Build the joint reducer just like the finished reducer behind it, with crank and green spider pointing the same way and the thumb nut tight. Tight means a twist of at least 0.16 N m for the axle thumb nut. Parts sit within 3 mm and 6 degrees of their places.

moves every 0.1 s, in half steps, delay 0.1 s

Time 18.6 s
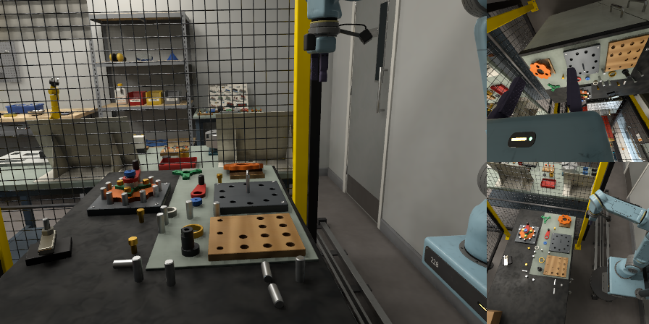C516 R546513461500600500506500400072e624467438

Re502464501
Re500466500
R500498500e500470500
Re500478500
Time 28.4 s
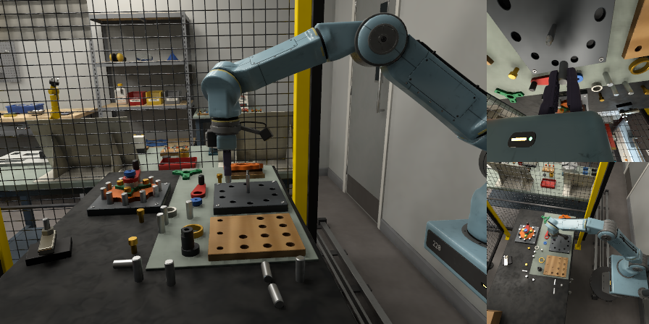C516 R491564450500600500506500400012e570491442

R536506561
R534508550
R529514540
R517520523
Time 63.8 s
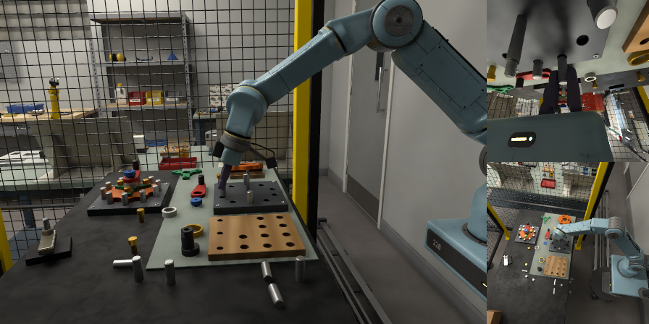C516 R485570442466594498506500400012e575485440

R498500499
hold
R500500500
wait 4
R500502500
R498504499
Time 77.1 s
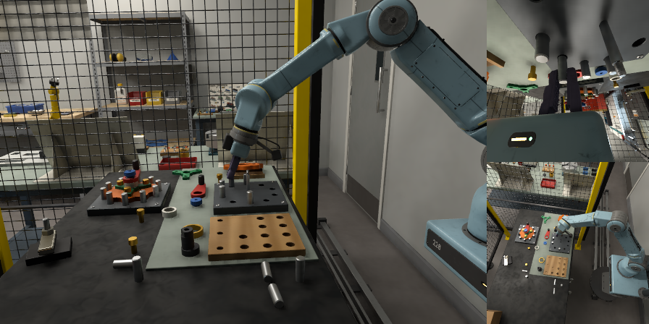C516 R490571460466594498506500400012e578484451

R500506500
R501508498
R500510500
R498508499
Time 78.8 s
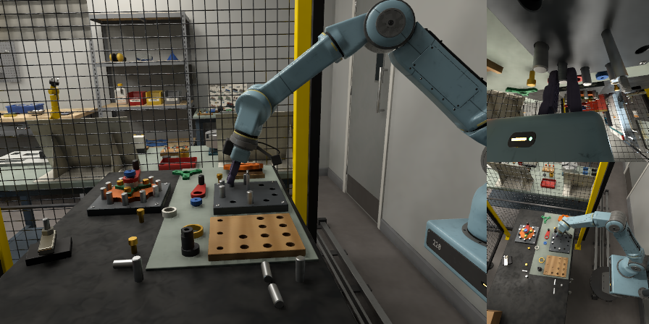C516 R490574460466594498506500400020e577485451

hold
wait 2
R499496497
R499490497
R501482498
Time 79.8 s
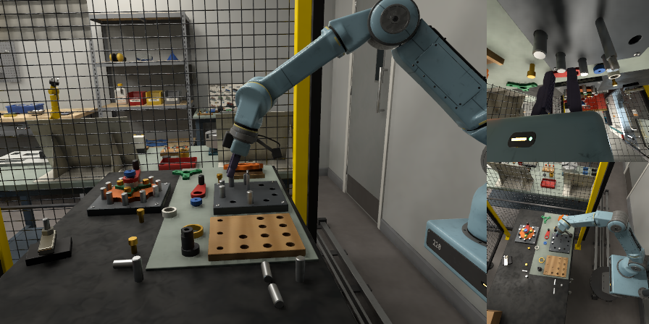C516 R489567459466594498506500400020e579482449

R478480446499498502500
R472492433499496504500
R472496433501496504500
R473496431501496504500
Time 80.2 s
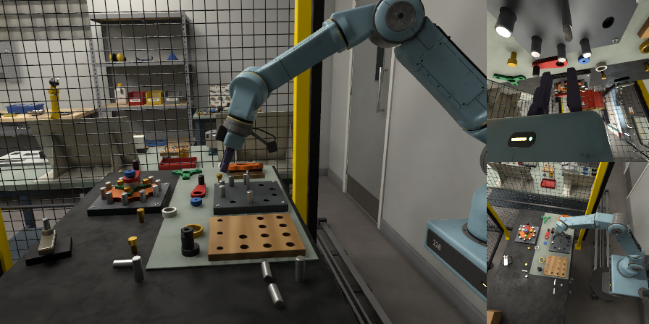C516 R485563448464593497508500400024e577483443

R474498430499496504500
R473498431499496504503
R473498431499496504500
R472496429501496504500
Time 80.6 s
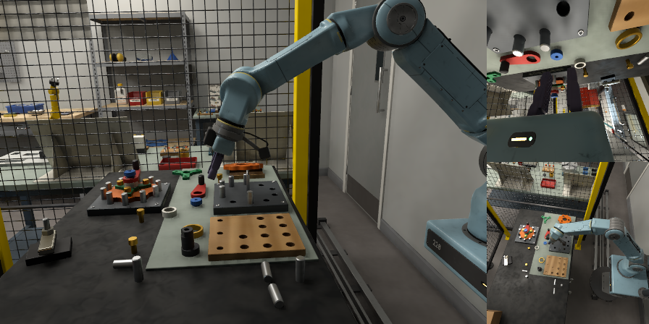C516 R479562433461592495511500401027e574485436

R471496431501496504497
R471498431499496504500
R471500431499496504500
R473502431499496504500
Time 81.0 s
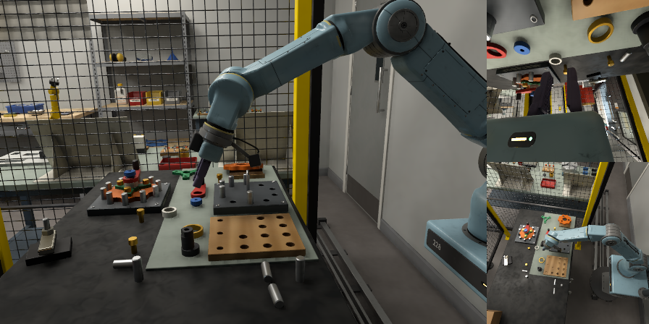C516 R473562418459591494514500401024e570489428

R475504432499496504500
R477504433501496504500
R477506431501496504505
R480508430499496504500
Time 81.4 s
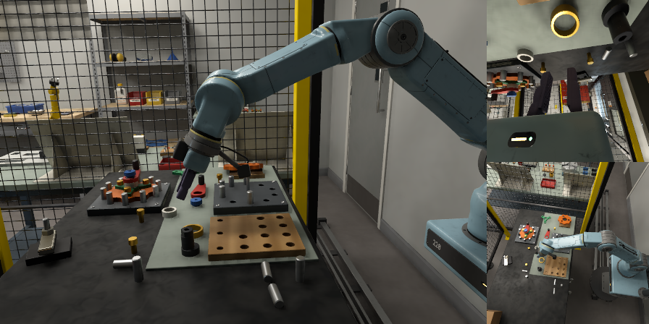C516 R467562403457590492517500401024e566495419

R480508430499498504500
R478510429499498504497
R477512426498496506500
R478516429499496504500
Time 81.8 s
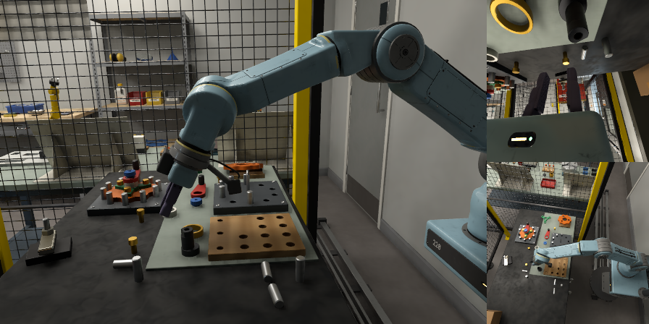C516 R462564387454589491519500402027e562502411

R479516433501496504500
R480514436501496504500
R481516438499496504500
R486524455
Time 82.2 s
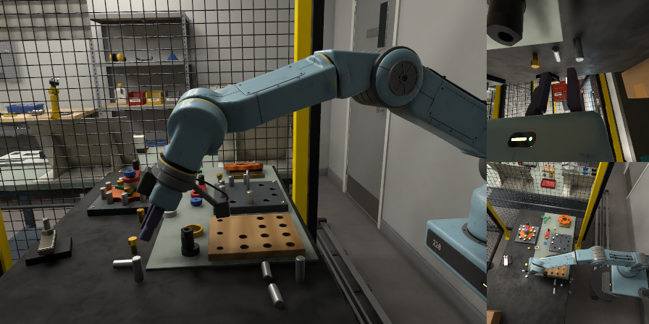C516 R458568373452587489522500403026e559513403

R491536471499498502504
R494536487
R498528495
R501520498500500500497
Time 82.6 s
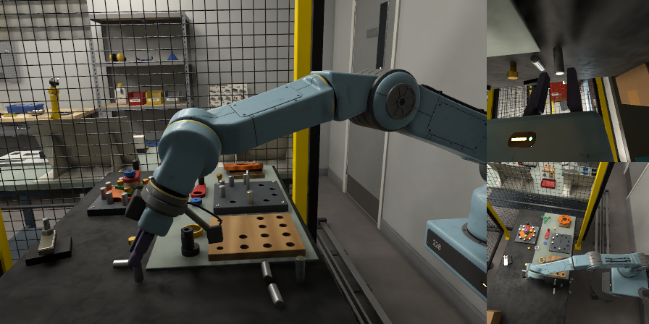C516 R456575367452587488524500403030e557519400

R501512498
R500506500
R500502500
hold
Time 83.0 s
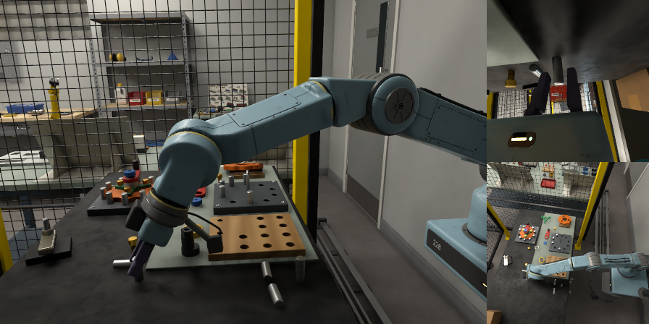C516 R456577367452587488524500403027e557519400

hold
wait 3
R499500502500500500503
R499500502500500500493
R501500504
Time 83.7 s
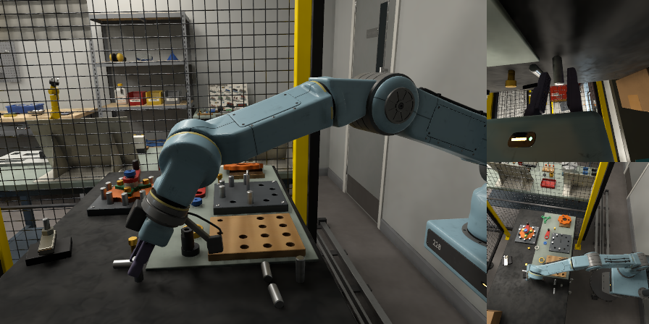C516 R456577367452587488524500403030e557519400

R500500506500500500491
hold
R499500504
hold
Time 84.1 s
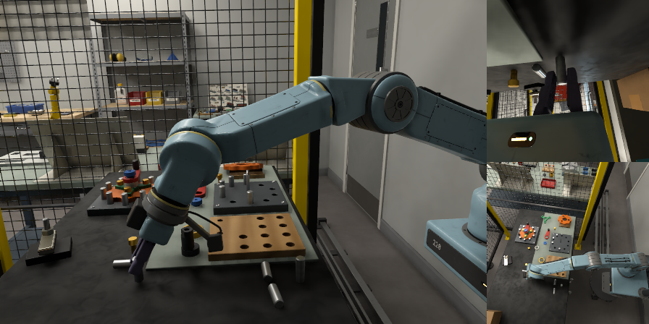C516 R456577368452587488524500403018e557519401

hold
R500500500500500500482
hold
hold
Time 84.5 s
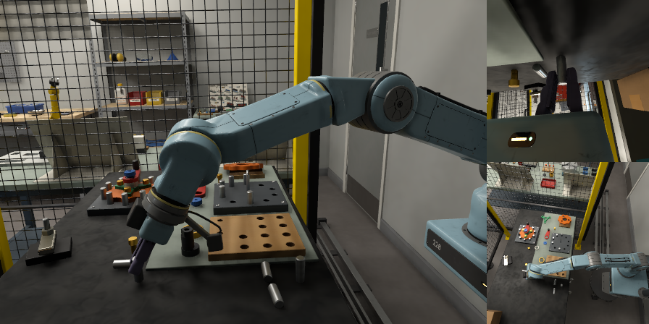C516 R456577369452587488524500403013e557519401

hold
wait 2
R500496500
R500492500
R499482502
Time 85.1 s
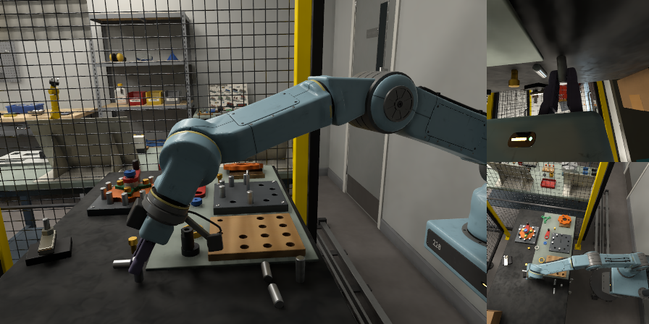C516 R456577369452587488524500403012e557518401

R499474502
R500464500
R500456500
R501446503500502500500
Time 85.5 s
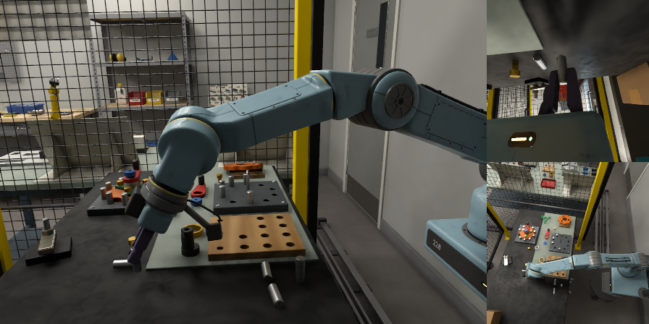C516 R456570369452587488524500403012e558517401

R504444508
R516456529500506500500
R527474552500512500500
R535488563500514500500
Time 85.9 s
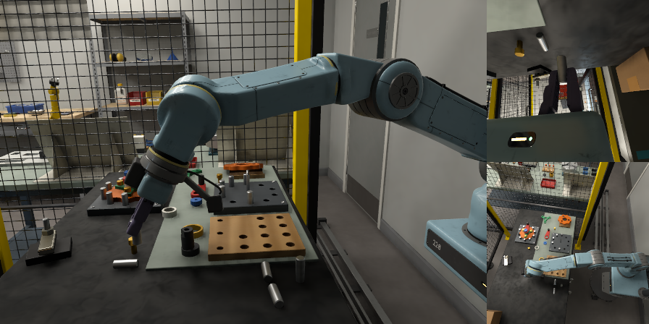C516 R458560373451587490520500402012e562507404

R537500566500514500500
R538504568500514500500
R537502572500514500500
R537500572501516498500
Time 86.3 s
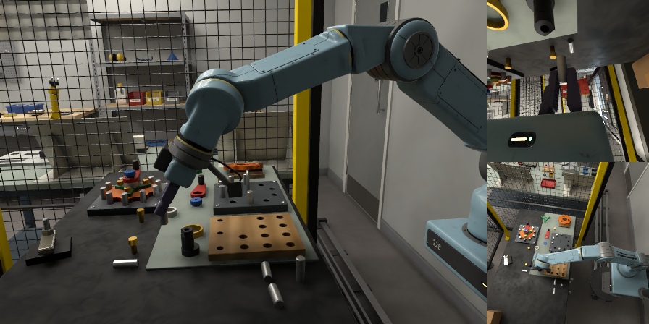C516 R466560387450586495509500400012e569494410

R538500568501516498500
R537500566500514500500
R535500569500514500500
R533500569501514498500
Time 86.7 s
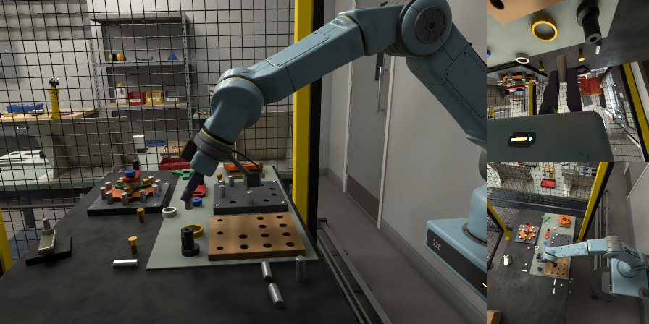C516 R474560402450586500498500400012e575485415

R536500567501514498500
R536498567500516500500
R535500565500516500500
R537500566502514501500
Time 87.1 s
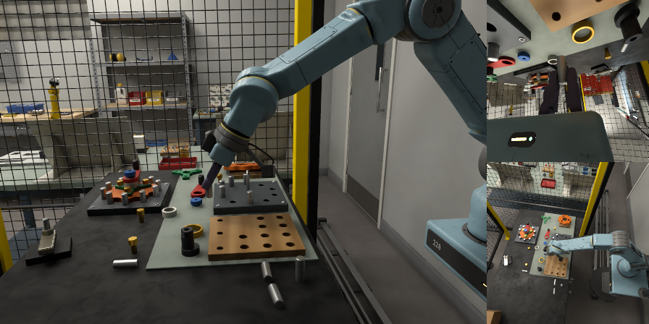C516 R482560417450587506487499401012e581479419

R536502567500514500500
R534506562500512500500
R528516554501512498500
R517528531
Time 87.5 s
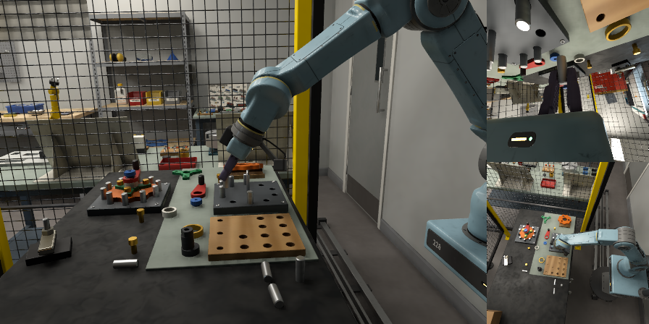C516 R489561431451586511477500403012e585476422

R506538515
R501538504
R502530501
R502518501
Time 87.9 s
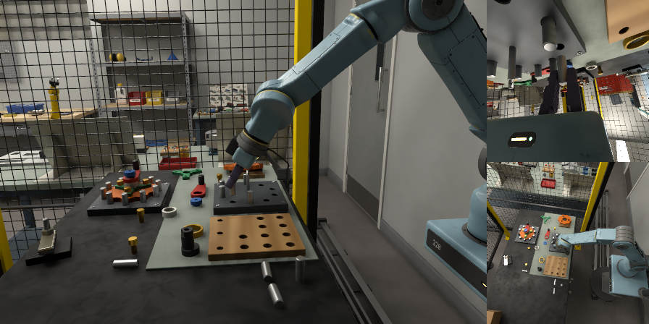C516 R491568434452587512475500403012e582478423

R500510500
hold
hold
hold
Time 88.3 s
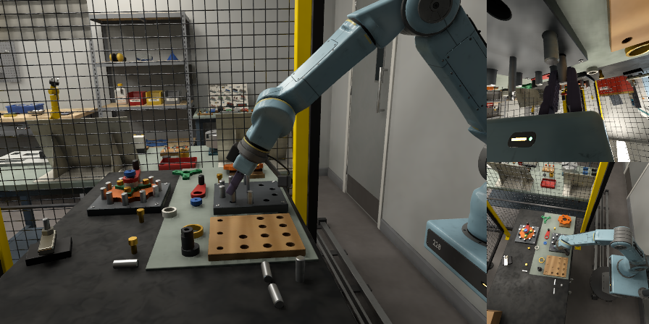C516 R491570434452587512475500403012e581479422

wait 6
R500502500
R497504501
R497506501
R498506499
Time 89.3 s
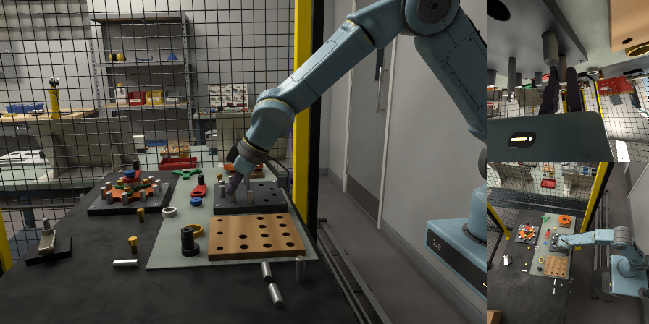C516 R490571434452587512475500403012e581479423

R500506500
R500506500
R500508500
R498510499
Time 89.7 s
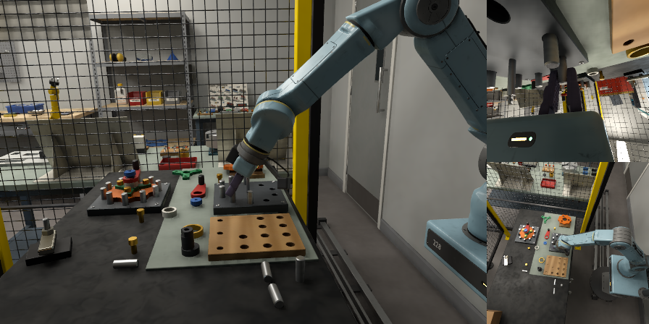C516 R491572434452587512475500403012e581479422

R498510499
R499504497499500502500
R501504498
R501504498
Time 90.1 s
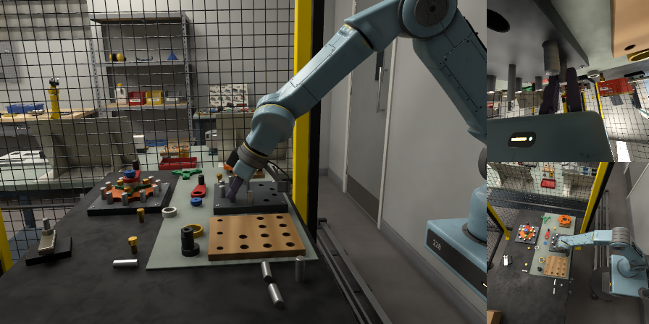C516 R491574434452587512475500403012e580480422

hold
R498502499
hold
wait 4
R499500497500500500514
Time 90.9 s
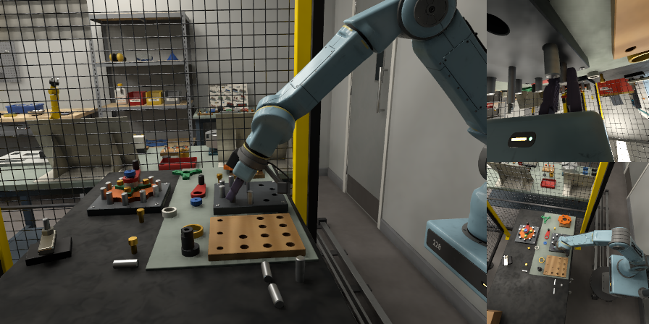C516 R490574434452587512475500403012e580480422

R499500497500500500508
hold
R501500503
hold
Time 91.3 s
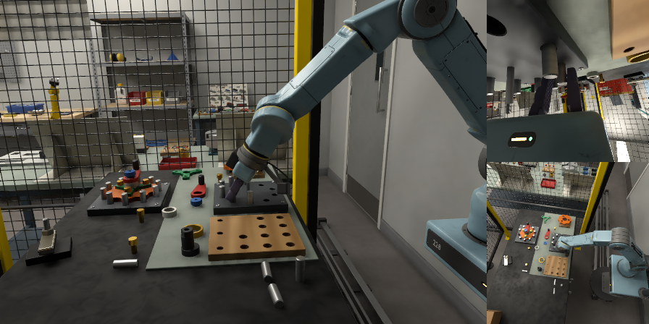C516 R490574434452587512475500403020e580480422

R500500500
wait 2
R499496497
R499492497
R499482497
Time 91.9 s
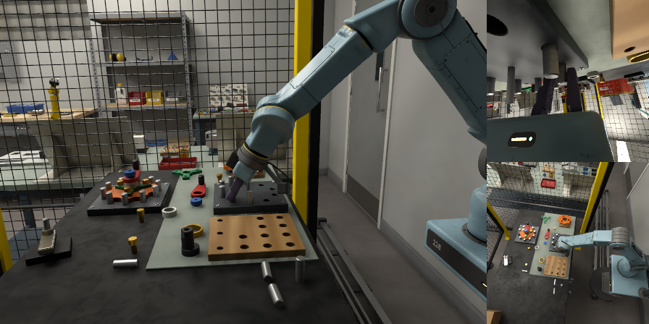C516 R490574434452587512475500403020e580480422

R499472497
R500464494
R504462489501498498504
R513470469499496491500
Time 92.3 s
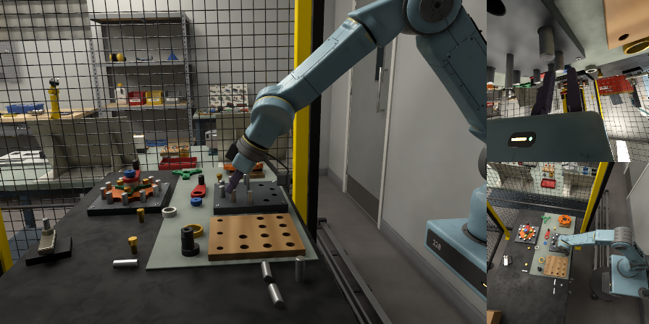C516 R490567433452587512475500403021e583477422

R520486448498492487500
R524494436499490485500
R529494434500490483500
R530496432498490482500
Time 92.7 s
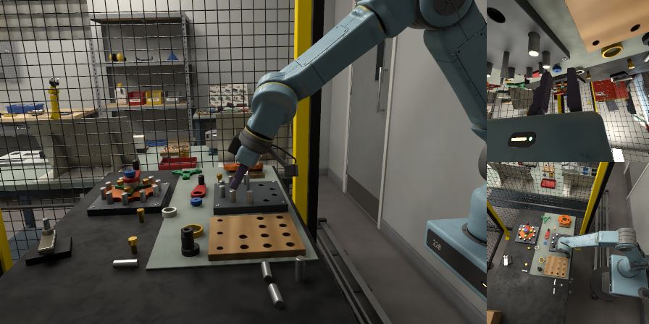C516 R495564422460591509481501402024e586476418

R530500430498490482500
R528502431498490482500
R529502429499490485500
R528504431499492485500
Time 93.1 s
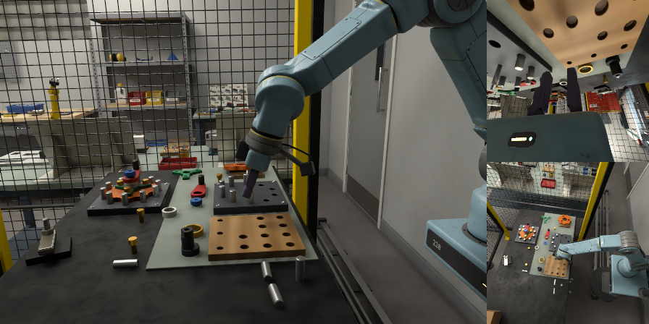C516 R501563407471596505489502401024e587476414

R528504431499492485504
R528506431499492485500
R530508430499492485500
R530508432498492487500
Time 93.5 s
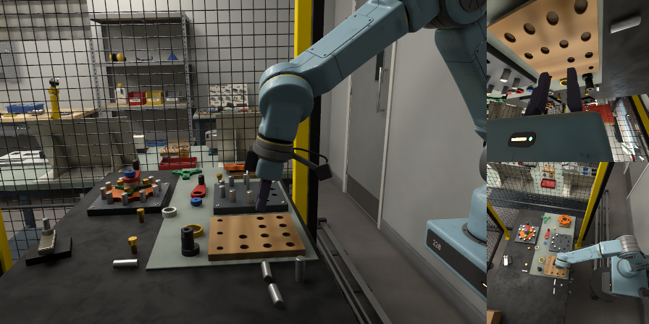C516 R508565392482598503495502400029e587477408

R530510432498492487500
R529514434498492487500
R527514433498492487500
R529512436498492487503
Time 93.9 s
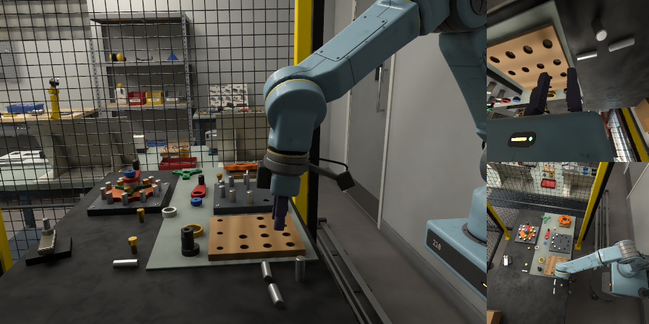C516 R514567377491600501501501400029e586480403

R530514438498492489503
R523522453499494491500
R512532470500498494496
R503534486
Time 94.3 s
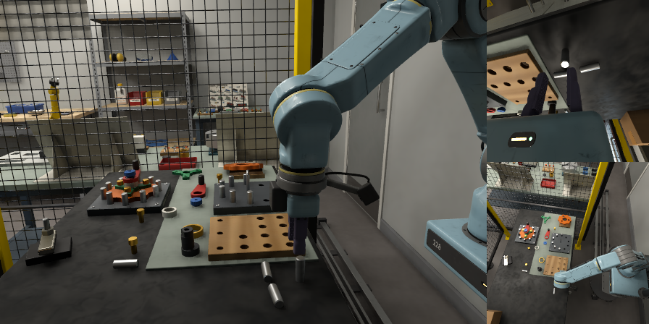C516 R519571366499600501506501400031e584483398

R501530496
R502522501
R500514500
hold
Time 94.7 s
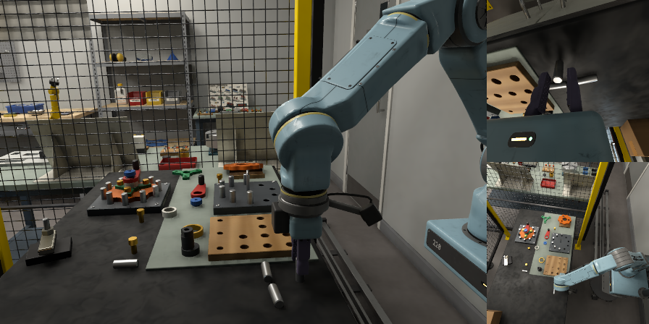C516 R520577364500600500506500400027e582485397

hold
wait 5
R501500503500500500503
R501500504500500500492
R500500506
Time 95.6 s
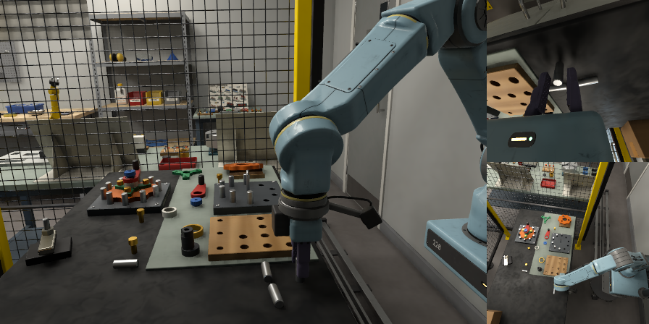C516 R520577365500600500506500400027e582485397

R499500508500500500491
R500500506
R499500504
R499500502
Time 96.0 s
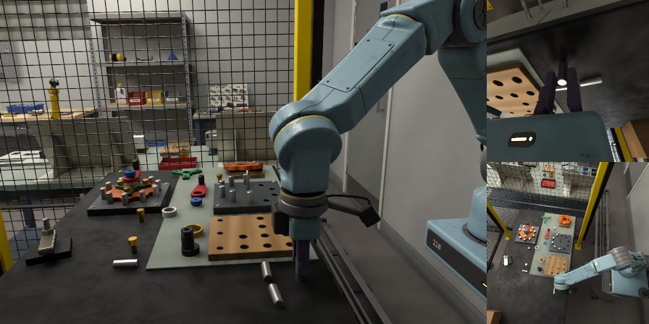C516 R520577366500600500506500400018e582485398

R500500500500500500482
hold
R500500500
hold
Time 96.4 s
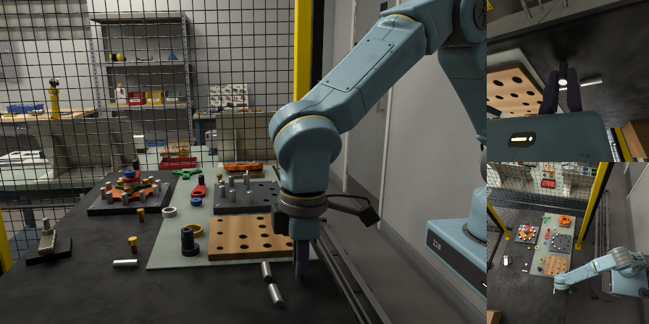C516 R520577366500600500506500400012e582485398

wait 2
R500496500
R500490500
R500482500
R500474500
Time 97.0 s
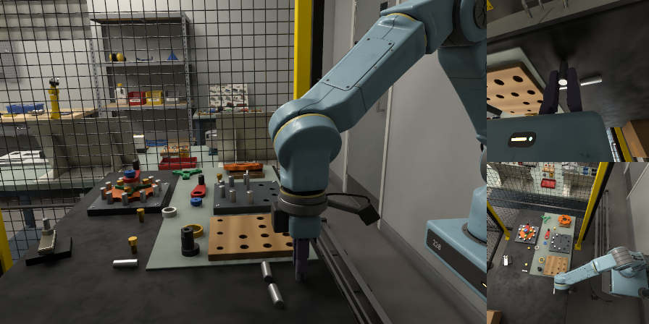C516 R520576366500600500506500400012e583484398

R499464502
R499458510
R498464531
R495474551
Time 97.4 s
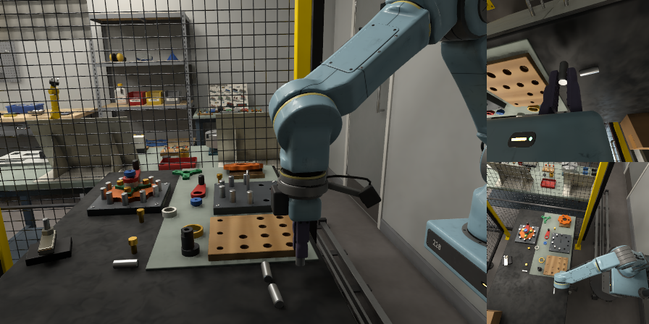C516 R520568368500600500506500400012e586481401

R494488568
R494496574
R493500576
R490500577
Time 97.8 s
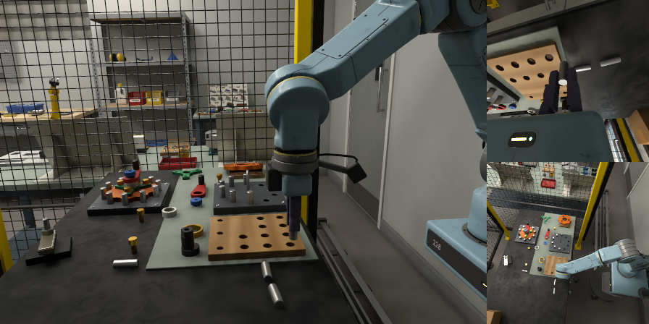C516 R518566383500600500506500400012e586477409

R491502575
R489500575
R491498575
R490498577
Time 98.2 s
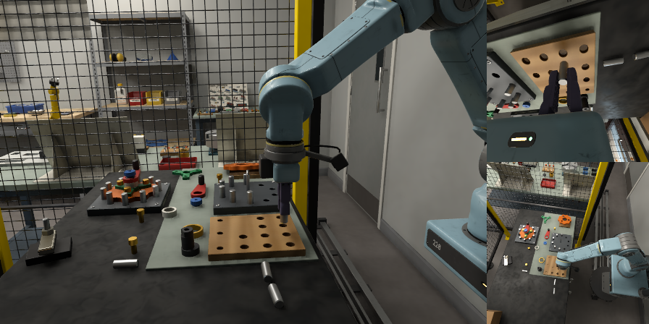C516 R516566399500600500506500400012e586476416

R490498577
R492498578
R494500578
R492500578
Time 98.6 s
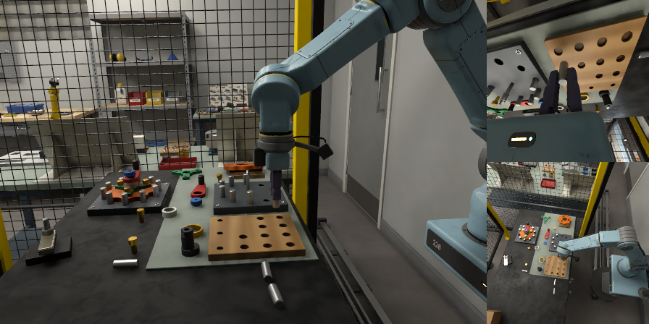C516 R514566416500600500506500400012e585475424

R493500576
R494498578
R495498576
R494498578
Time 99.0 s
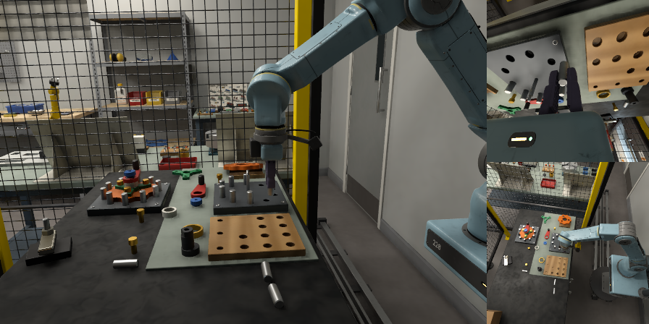C516 R513565433500600500506500400012e585476431

R492500578
R492500578
R491500575
R491500569
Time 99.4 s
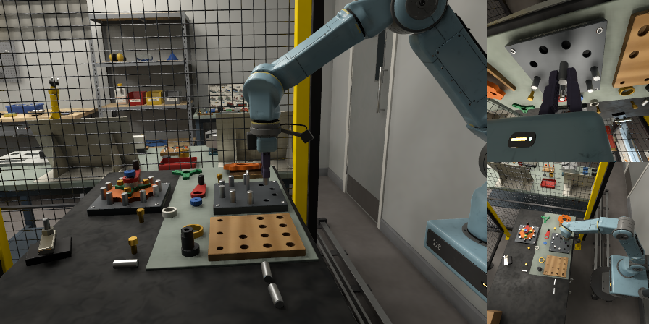C516 R511565449500600500506500400012e583477439

R493504557
R495508545
R497516527
R497522509
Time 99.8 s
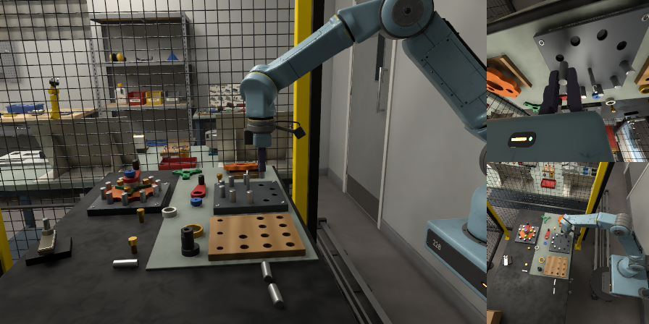C516 R510567461500600500506500400012e581480444

R497520501
R500512500
hold
hold
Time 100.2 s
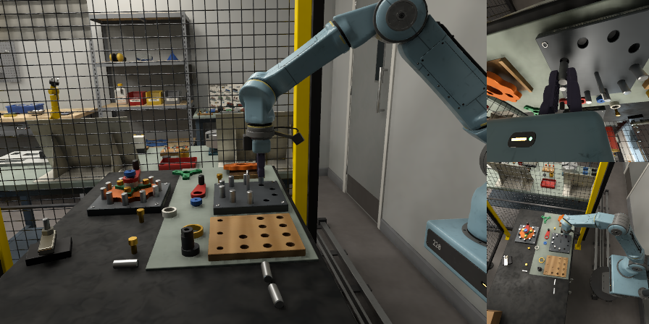C516 R510570462500600500506500400012e580481444

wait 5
R500502500
hold
R503504499
R503504499
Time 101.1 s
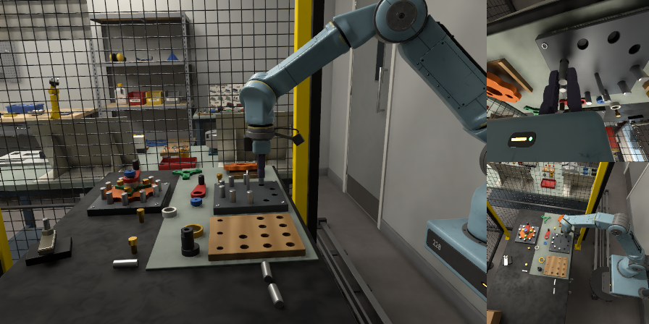C516 R510571461500600500506500400012e580481444

R501504498
R500506500
R500506500
R500506500
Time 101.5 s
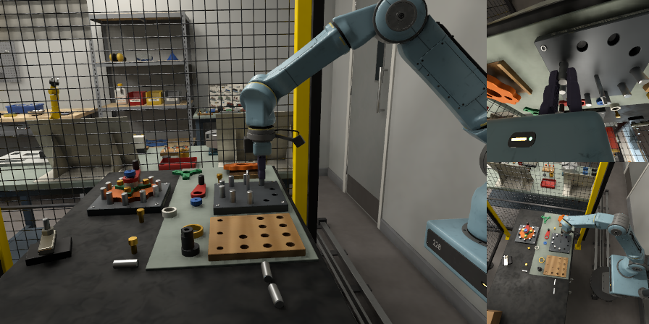C516 R510572461500600500506500400012e579481444

R500508500
R501510498
R501506498
R501506498
